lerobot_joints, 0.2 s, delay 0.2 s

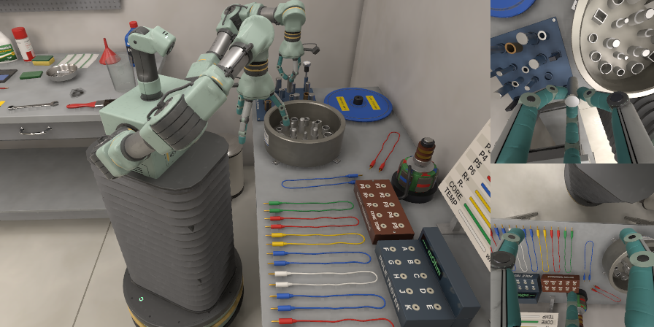R joints 126 12 -79 87 -105 137 122, 383 -8 1162, 0 0 -100, 0 100 0, 142, tips 0 -82 147, 71 41 147, -71 41 147. L joints 19 114 1 109 -106 126 -74, 289 495 1057, -1 0 -100, 68 -74 -1, 15, tips 0 16 145, 14 -8 146, -12 -7 145. Torso joints 254. Base. Camera 754 -776 1707, -37 69 -63, 89 45 -2
{"right_j1.pos": 126.4, "right_j2.pos": 12.4, "right_j3.pos": -79.4, "right_j4.pos": 87.3, "right_j5.pos": -105.4, "right_j6.pos": 137.2, "right_j7.pos": 122.4, "right_grip.pos": 100, "right_thumb_x.pos": 0.0, "right_thumb_y.pos": -81.8, "right_thumb_z.pos": 146.7, "right_index_x.pos": 70.7, "right_index_y.pos": 40.7, "right_index_z.pos": 146.7, "right_middle_x.pos": -70.7, "right_middle_y.pos": 40.7, "right_middle_z.pos": 146.7, "left_j1.pos": 18.5, "left_j2.pos": 113.9, "left_j3.pos": 0.8, "left_j4.pos": 109.2, "left_j5.pos": -106.0, "left_j6.pos": 126.0, "left_j7.pos": -73.9, "left_grip.pos": 10, "left_thumb_x.pos": 0.0, "left_thumb_y.pos": 16.4, "left_thumb_z.pos": 145.2, "left_index_x.pos": 13.8, "left_index_y.pos": -7.9, "left_index_z.pos": 145.8, "left_middle_x.pos": -11.9, "left_middle_y.pos": -7.4, "left_middle_z.pos": 145.0, "t1.pos": 254.4, "forward.pos": 0.0, "left.pos": 0.0, "turn_left.pos": 0.0}

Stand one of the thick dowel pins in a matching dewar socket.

{"right_j1.pos": 126.3, "right_j2.pos": 12.4, "right_j3.pos": -79.2, "right_j4.pos": 87.6, "right_j5.pos": -105.4, "right_j6.pos": 137.1, "right_j7.pos": 122.7, "right_grip.pos": 100, "right_thumb_x.pos": 0.0, "right_thumb_y.pos": -81.8, "right_thumb_z.pos": 146.7, "right_index_x.pos": 70.7, "right_index_y.pos": 40.7, "right_index_z.pos": 146.8, "right_middle_x.pos": -70.7, "right_middle_y.pos": 40.7, "right_middle_z.pos": 146.8, "left_j1.pos": -2.3, "left_j2.pos": 111.8, "left_j3.pos": 19.1, "left_j4.pos": 114.4, "left_j5.pos": -102.6, "left_j6.pos": 116.4, "left_j7.pos": -56.6, "left_grip.pos": 9, "left_thumb_x.pos": 0.0, "left_thumb_y.pos": -5.8, "left_thumb_z.pos": 132.0, "left_index_x.pos": -16.3, "left_index_y.pos": 10.9, "left_index_z.pos": 121.8, "left_middle_x.pos": 15.0, "left_middle_y.pos": 7.1, "left_middle_z.pos": 124.8, "t1.pos": 255.8, "forward.pos": 0.0, "left.pos": 0.1, "turn_left.pos": 0.0}
